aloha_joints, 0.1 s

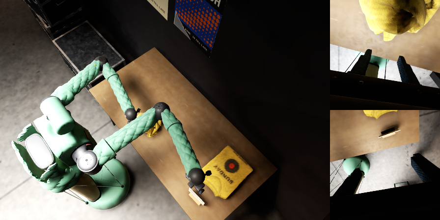R joints 94 -2 75 109 81 103 71, 499 -735 503, 0 0 -100, 0 -100 0, 110. L joints 75 26 -97 126 70 -87 106, 496 -51 169, 0 0 -100, 7 -100 0, 58. Torso joints 806. Base. Camera 194 -911 2184, 26 36 -90, 78 -62 -3
[1.304, 0.449, -1.697, 2.206, 1.225, -1.527, 1.854, 0.53, 1.644, -0.031, 1.317, 1.911, 1.421, 1.790, 1.237, 1.00, 0.806, 0.000, 0.000, 0.000]

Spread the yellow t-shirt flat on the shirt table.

[1.255, 0.441, -1.724, 2.165, 1.164, -1.504, 1.896, 0.53, 1.644, -0.031, 1.317, 1.911, 1.420, 1.790, 1.237, 1.00, 0.805, 0.000, 0.000, 0.000]
